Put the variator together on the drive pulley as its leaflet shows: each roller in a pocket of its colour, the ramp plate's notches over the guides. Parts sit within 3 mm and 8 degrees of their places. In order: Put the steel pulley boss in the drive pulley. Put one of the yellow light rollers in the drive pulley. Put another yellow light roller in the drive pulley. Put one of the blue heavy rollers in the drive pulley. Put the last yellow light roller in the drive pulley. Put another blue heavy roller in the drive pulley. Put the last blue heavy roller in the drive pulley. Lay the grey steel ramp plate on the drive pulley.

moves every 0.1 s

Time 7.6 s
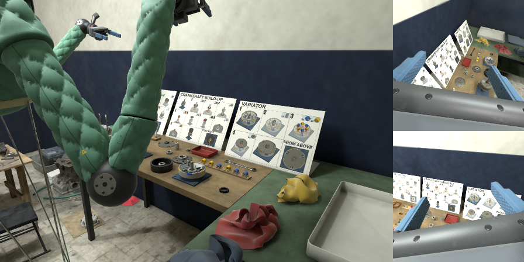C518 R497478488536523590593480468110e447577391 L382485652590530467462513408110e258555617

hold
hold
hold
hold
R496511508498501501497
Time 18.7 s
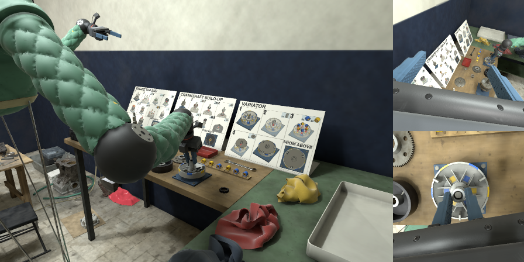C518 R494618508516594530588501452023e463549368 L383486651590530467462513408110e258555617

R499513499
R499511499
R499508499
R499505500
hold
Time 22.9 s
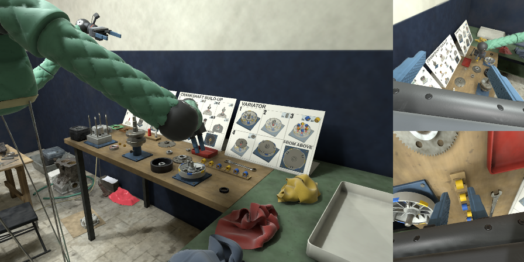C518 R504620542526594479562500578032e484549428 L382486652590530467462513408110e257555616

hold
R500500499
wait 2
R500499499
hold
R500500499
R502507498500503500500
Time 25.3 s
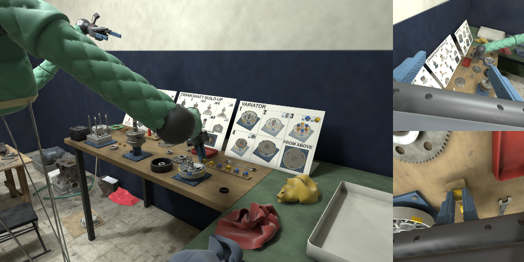C518 R507630540525594478568500574014e482552428 L382486652590530467462513408110e257555616

R496475493501490503500
R495470489501485505500
R493470487501483506500e508487483
R492473485501482506500
R491477483501482506500
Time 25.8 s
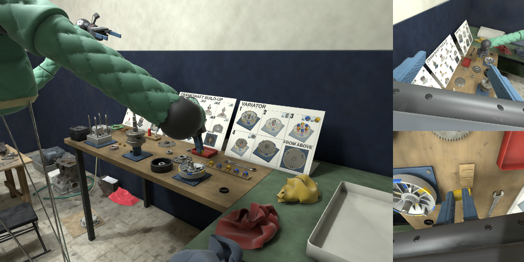C518 R503616535522597486545503589014e487544417 L382486652590530467462513408110e257555616

R489484480501482506500
R487490476501482507500 L500499499
R486495472501482507500
R485498471501482506500
R484499470501482506500
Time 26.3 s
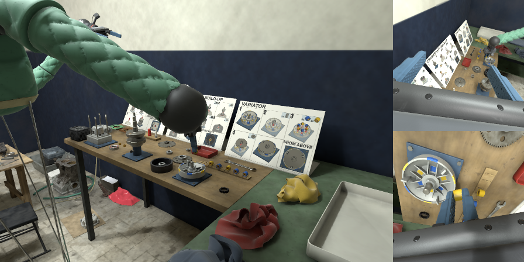C518 R496611522514599494512504599014e489534400 L383486652590530467462513408110e258555617

R483499470501482506500
R483499470501481506500
R484500472501482506500
R487506475501483506500
R489513480501484506500
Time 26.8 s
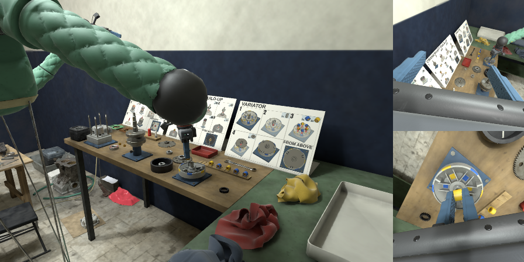C518 R488613507505600499478502598014e489525385 L383485651590530467462513408110e258555617

R493518489501487505500
R497520496500491503500
R498513500
R499504500500499500500
hold
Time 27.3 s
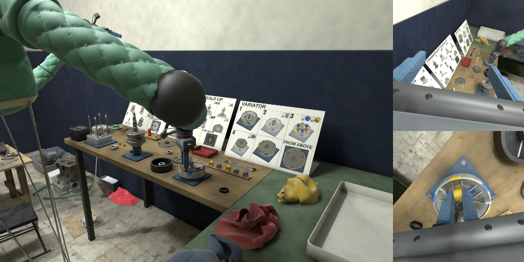C518 R486621505500600500464500593014e488526384 L383486652590530467462513408110e258555617

hold
hold
hold
R499498500
hold
R499498500
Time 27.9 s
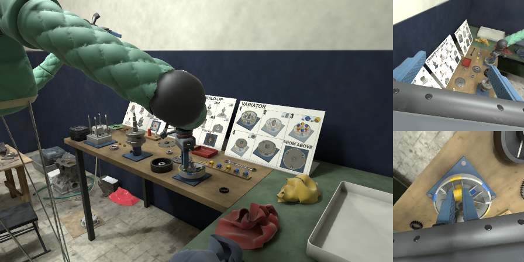C518 R486620505500600500464500593014e488526384 L383486652590530467462513408110e258555617

R499498500
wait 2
R499501499
R499503499
R499506500
R499508500
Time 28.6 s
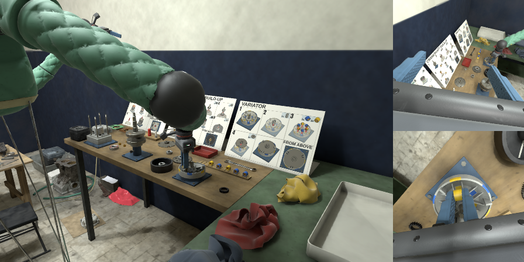C518 R486622505500600500464500593014e487527384 L383486651590530467462513408110e258555617

R499508499
R499507499
hold
hold
hold
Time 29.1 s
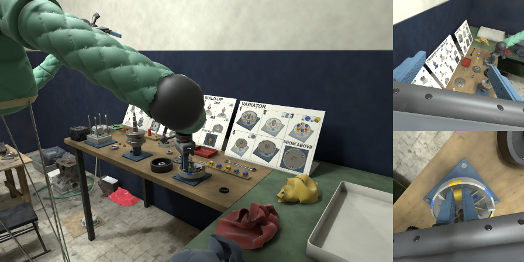C518 R486625505500600500464500593014e487528385 L383486651590530467462513408110e258555617

R499499500500500500514
R499499500500500500504
hold
hold
hold
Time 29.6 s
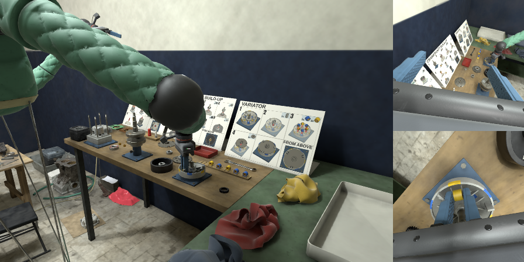C518 R486625505500600500464500593018e487528385 L383486652590530467462513408110e258555617

hold
R500493499
R500483500500502499500
R501476501500507497500
R503473503499512496500
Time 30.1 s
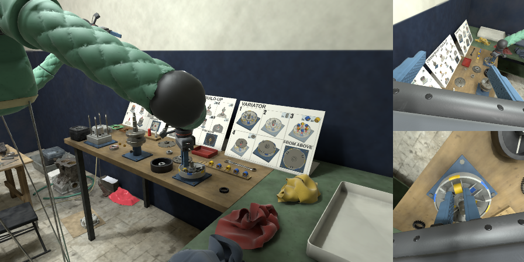C518 R486618505502600500471501596018e488526384 L383486651590530467462513408110e258555617

R506478507499515495503
R512487513499517494500
R515496518499518493506
R516499521499517493500
R516500520499517494500
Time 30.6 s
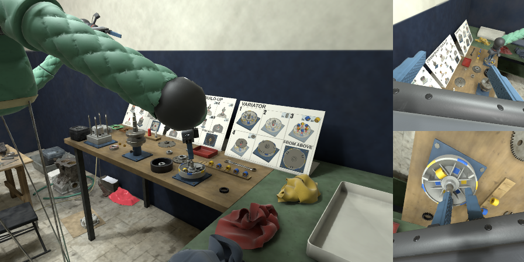C518 R494614514512599496502504600024e488530391 L383486652590530467462513408110e258555617

R516499520500517494500
R516499520500517493505
R517499519499517493500
R516500519499516494503
R516501520499516494500
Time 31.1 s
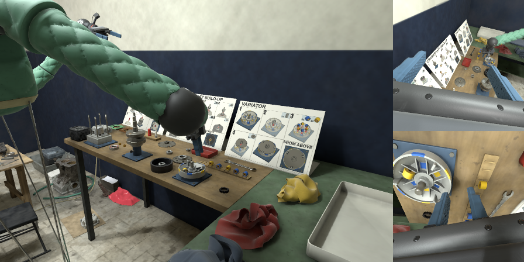C518 R503615524521597488534504594032e488538404 L383486652590530467462513408110e258555617

R516504520499517493500
R517506521499517493500
R516508520500516494500
R514508517500513495500
R510506511500509496500e494513525
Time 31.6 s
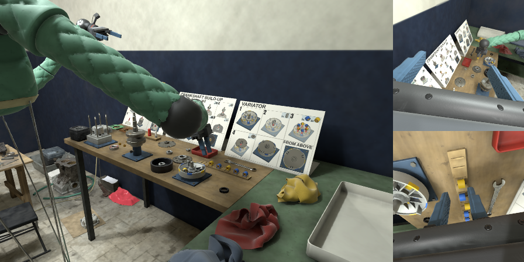C518 R512619535526594480559501581032e487545420 L383486652590530467462513408110e258555617

R504502504500504498500
R500500500500501499500
hold
hold
R503506496500504500500
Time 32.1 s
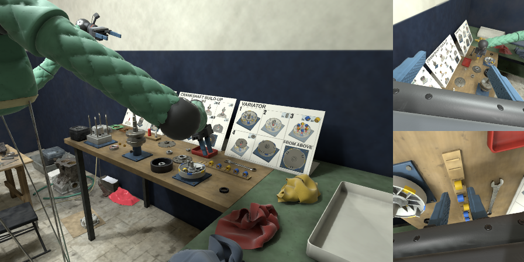C518 R513620536527594479561500579032e486546422 L382486652590530467462513408110e257555616

R506514494500507500500
R506516494500506500500
R504513496501503500500
R503512496
R502510496
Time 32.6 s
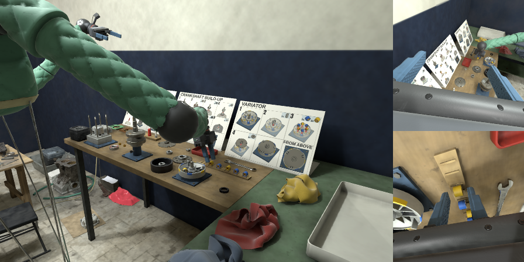C518 R515628533525594478567500574032e484549422 L383486652590530467462513408110e257555616

R502506497
hold
hold
R499498499500500500476
hold
hold
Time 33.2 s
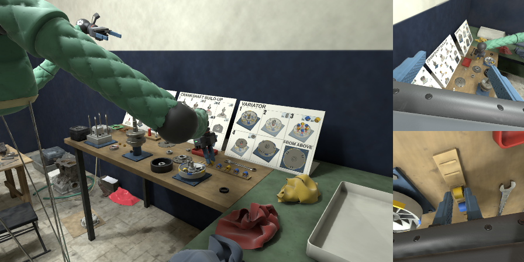C518 R516629533525594478567500574022e484549422 L383486652590530467462513408110e257555617

R500499499
R500497499
R498487496501500501494
R495475492503500503500
R492466485505499506500
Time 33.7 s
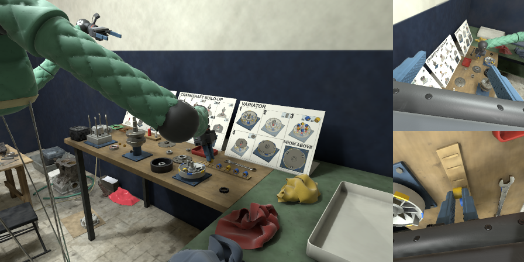C518 R515626532524595479567500574014e485547419 L383486652590530467462513408110e258555616

R488465477507498509500
R484474468508498510500e501487459
R481486460508499510500
R480495457507499509500
R480499458507498509500
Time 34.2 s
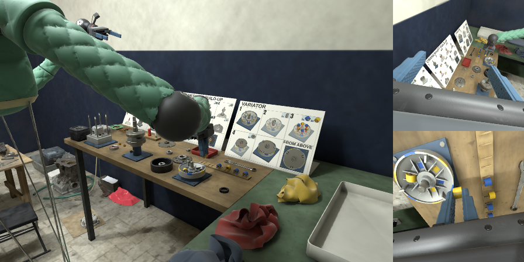C518 R506613515509599493565500576014e486537394 L382485651590530467462513408110e257555617

R481504463507498509500
R484508469506499508500
R491514483504499506500
R496517493503500504500
R498511499502500502500
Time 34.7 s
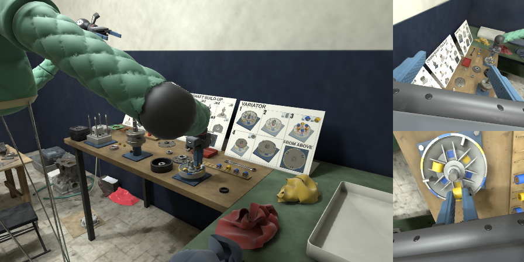C518 R500619502496600503563500578014e483532380 L383485651590530467462513408110e258555617

hold
hold
hold
hold
R499499500
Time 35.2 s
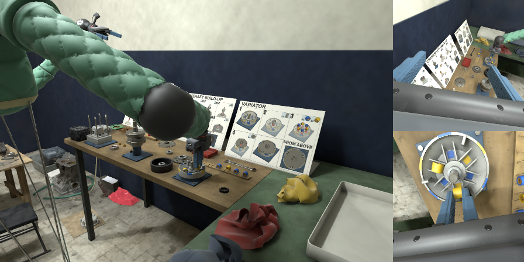C518 R500620502496600504563500578014e483532379 L383486651590530467462513408110e258555617

hold
R499499501
hold
hold
hold
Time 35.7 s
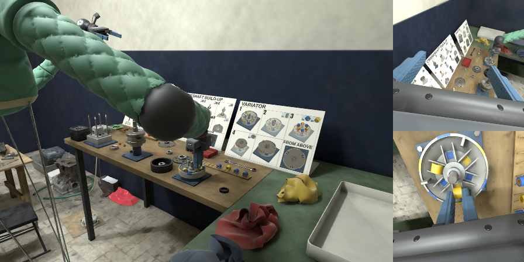C518 R500620503496600504563500578014e483532380 L383486651590530467462513408110e258555617

R499501499
R499504499
R499506499
R499507500
R499508500
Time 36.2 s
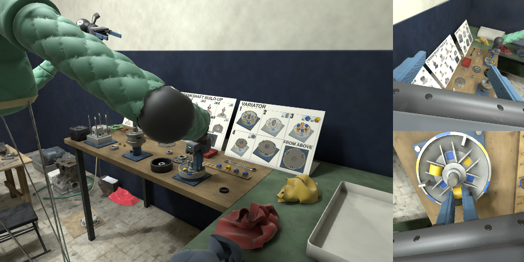C518 R500624503496600504563500578014e482533380 L383486651590530467462513408110e258555617

R499506499
R499503499
hold
hold
hold
R499499500
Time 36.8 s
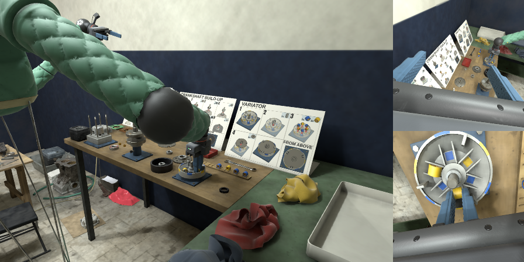C518 R500625503496600504563500578014e482534380 L383486651590530467462513408110e258555617

hold
hold
hold
R499498499
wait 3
R499498500500500500514
R499499500500500500504
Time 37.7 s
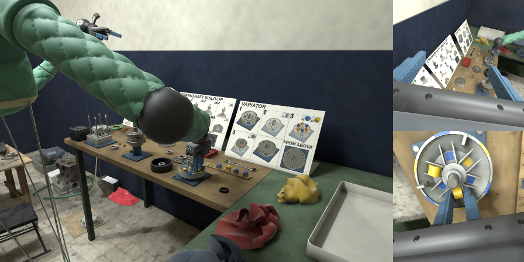C518 R499625502496600503563500578025e482534380 L383485651590530467462513408110e258555617

hold
R502492502500500499500
R502482501498500498500
R505475504496500494503
R511473511493500490510
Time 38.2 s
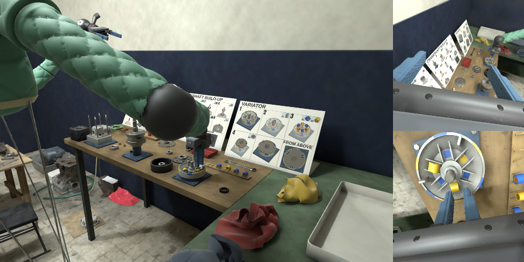C518 R502618504501600499563500578021e483532381 L383486652590530467462513408110e258555617

R518479522491501489500
R527491535490501489504
R531502541490501489500
R532508542491501488500
R526510533493501490500
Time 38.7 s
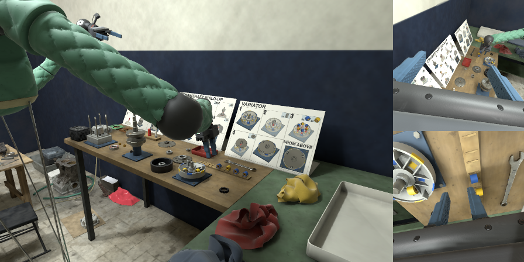C518 R517617523521596482565500576032e487541406 L383486652589530467462513408110e258555617

R518510524495500493500
R510507513497500495500
R503503504
hold
R499499499
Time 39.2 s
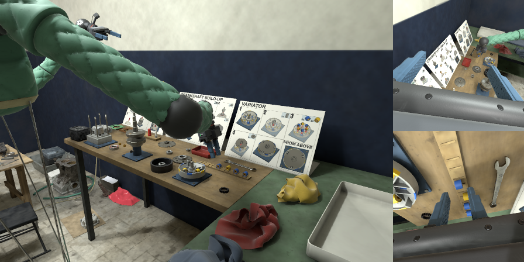C518 R521620528526594478565500576032e487544416 L382485651590530467462513408110e257555617

hold
R501505499500498500500
R503513497500496500500
R503516496500496500500
R503514496
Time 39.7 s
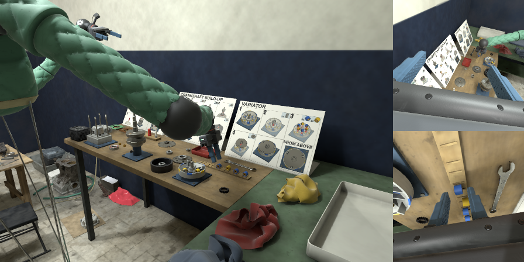C518 R522625527527594479561500579032e487544416 L383486652590530467462513408110e258555617

R503512496
R503511496
R503508497
hold
hold
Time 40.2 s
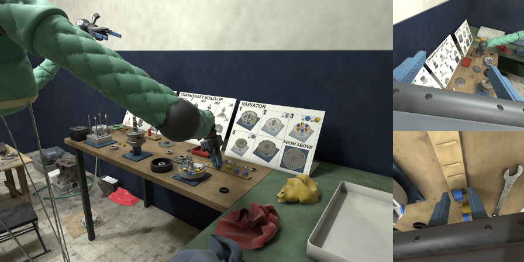C518 R524630526527594479561500579032e486546416 L383486652590530467462513408110e257555617

R499498499500499500476
hold
hold
hold
hold
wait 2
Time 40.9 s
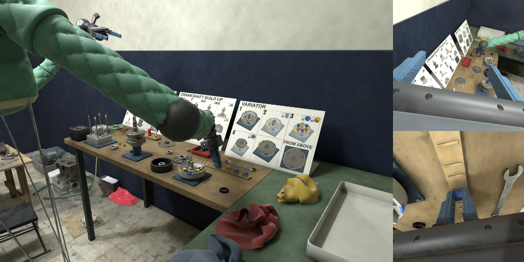C518 R524630526527594479561500580014e486546416 L383486652590530467462513408110e258555617

R497489499501500501500
R492475497502501503500e501497495
R485463494504501505500
R476458491506501508500
R467465486507501510500
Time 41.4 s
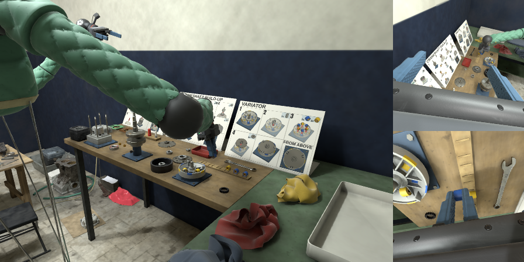C518 R516615523519597486561500579014e487541408 L383486652590530467462513408110e257555617

R456479482508501511500
R450491480508501510500
R448498479507501510500
R454505482507500510500
R465512486506500508500
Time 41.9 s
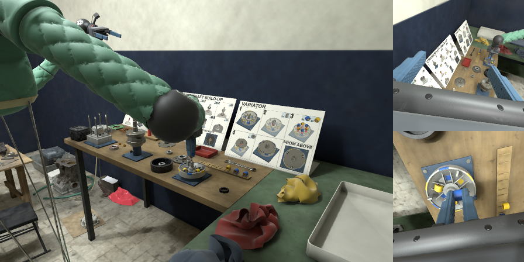C518 R492612514502600500562499578014e484537390 L382485651590530467462513408110e258555617

R478518491504501507500
R489522496503501505500
R497517500
R499507500501500501500
hold
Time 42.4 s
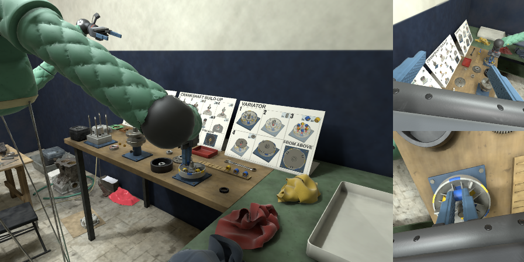C518 R488620513495600503563500578014e482539387 L383486652590530467462513408110e258555617

hold
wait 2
R499499499
hold
R499498499
hold
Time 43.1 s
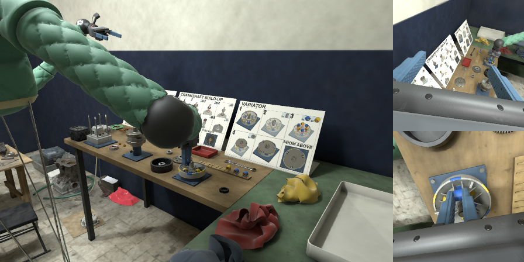C518 R487620513495600504563500578014e482539387 L383486652590530467462513408110e258555617

hold
R500499499
R499501499
R499503500
R499506500
R499508499
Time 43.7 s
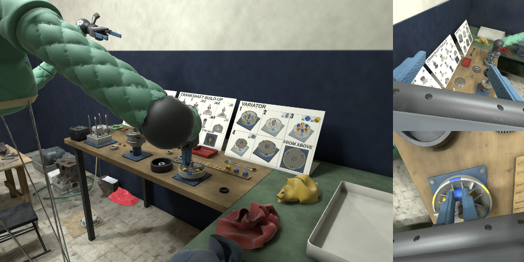C518 R488622513495600503563500578014e481540387 L383486652590530467462513408110e258555617

R499508499
R499506500
R499503500e497509505
hold
hold
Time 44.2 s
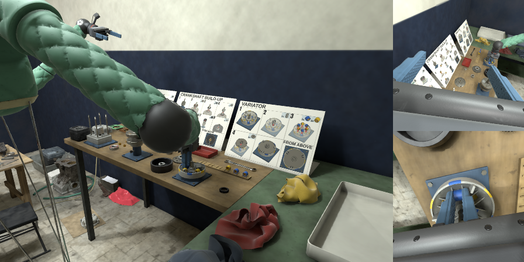C518 R487625513495600504563500578014e480542387 L383486652590530467462513408110e258555617

R499499499
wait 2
R499499499500500500514
R499499499500500500504
hold
R500499500
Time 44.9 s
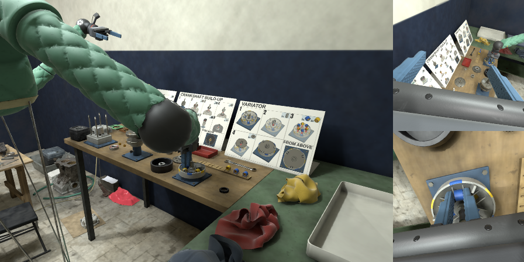C518 R487625513495600504563500578018e480542387 L383486651590530467462513408110e258555617

R500493500500500499500
R500482499499500498500
R505474500497500495500
R513471501494500492500
R527478504492500490507
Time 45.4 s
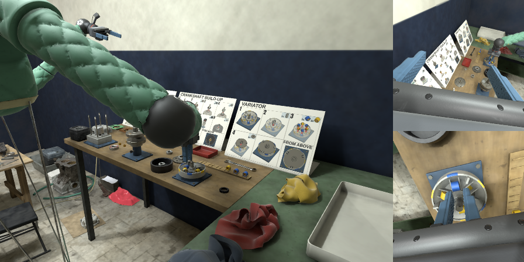C518 R490616513502600499563499578018e483539389 L383485651590530467462513408110e258555617

R541490509492500491500
R549499512493500491512
R553501512493500491500
R552503511493500491500
R550506510493500491500
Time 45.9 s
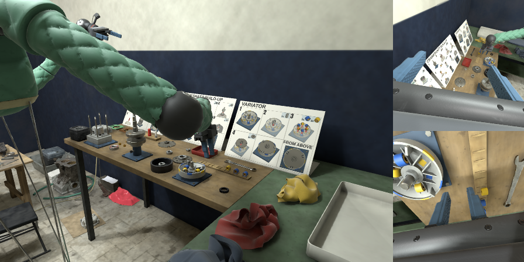C518 R516615519518597485563500578030e487539403 L383486652590530467462513408110e258555617

R542509509494499492500
R532509507496499494500
R519507504498500496505
hold
hold
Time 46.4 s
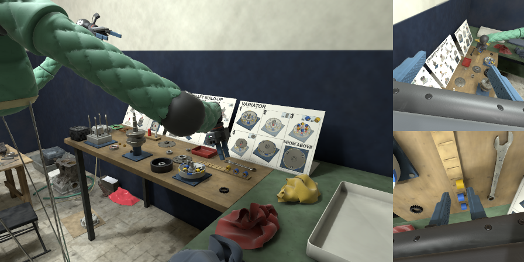C518 R531620522527594478563500578033e488541412 L383486652590530467462513408110e258555617

hold
R499499499500500499497
hold
hold
hold
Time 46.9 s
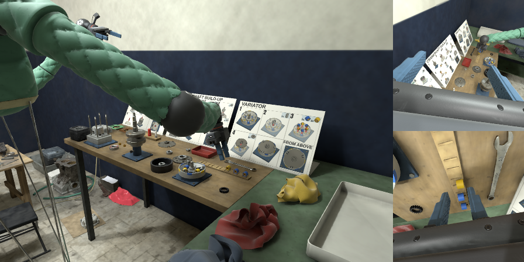C518 R531620522528594478563500578032e488541412 L383486652590530467462513408110e258555617

hold
hold
R502505500500503500500
R505512500500506500500
R505515498500505500500
R504514496
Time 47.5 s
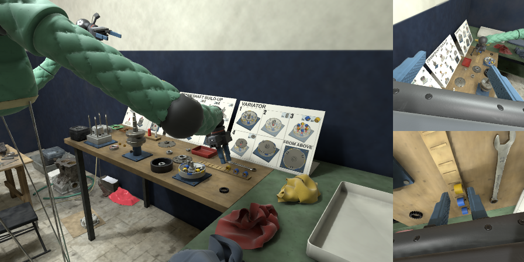C518 R533625522526594476567500574032e488543415 L383486652590530467462513408110e258555617

R504514495
R503512496
R502507497
hold
hold
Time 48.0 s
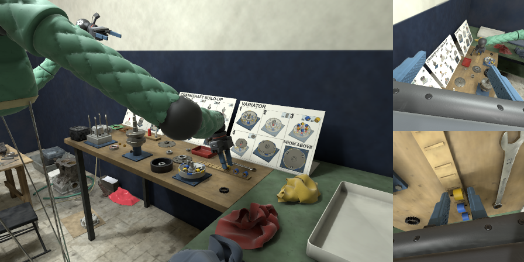C518 R534630520526594476567500574032e487544415 L383486651590530467462513408110e258555617

R499498499500500500476
hold
hold
R499499500
R499497500
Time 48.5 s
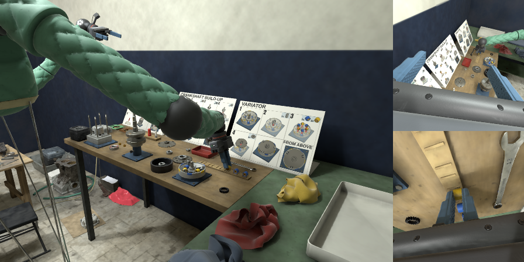C518 R534630520526594476567500574014e487544415 L383486652590530467462513408110e258555617

R496488499502504501494e498503502
R492478498505508502500e498501497
R488474497507512502500
R486475497507514502500
R483478497508516503500
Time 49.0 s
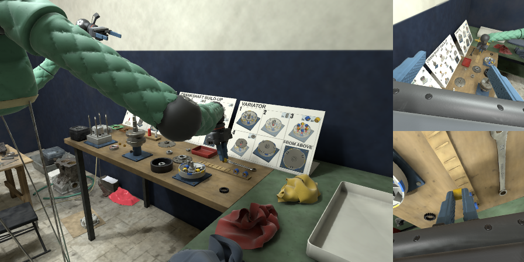C518 R529619520519597482580495559014e486543409 L383486651590530467462513408110e257555616

R482481498508516503500
R480486496508515503500
R476489496508515503500
R472494495508516504500
R470497495508516504500
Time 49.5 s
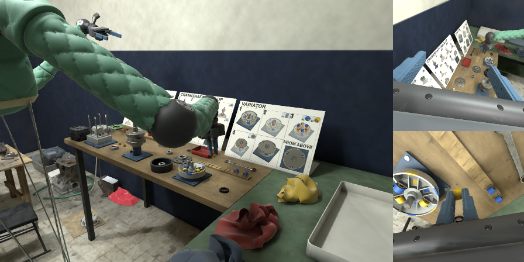C518 R516614518509599493594493532014e483543400 L383486652590530467462513408110e258555616

R470499495508515503500
R470499495508515503500
R469499494508516503500
R469499495509516503500e486512484
R472502496509515503500
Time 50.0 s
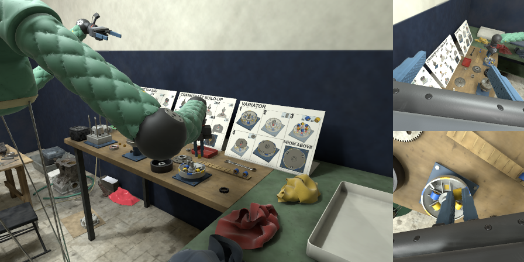C518 R500614516504600507600496503014e477546388 L383486651590530467462513408110e258555617

R476507496508515503500
R486513498506513502500
R494517499505510502500
R499511500503505501500
R499503500
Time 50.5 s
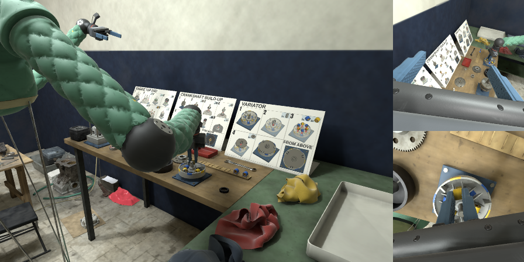C518 R495620515503599515599500485014e471551383 L383486652590530467462513408110e258555617

R499499500
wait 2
R499500499
R499503499
R499506499
R500508499
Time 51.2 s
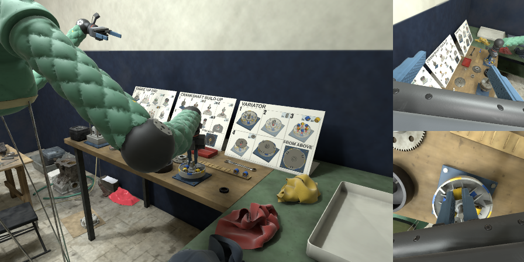C518 R495621515503599515599500485014e471551383 L383486651590530467462513408110e258555617

R500508499
R500507499
hold
R499500499
hold
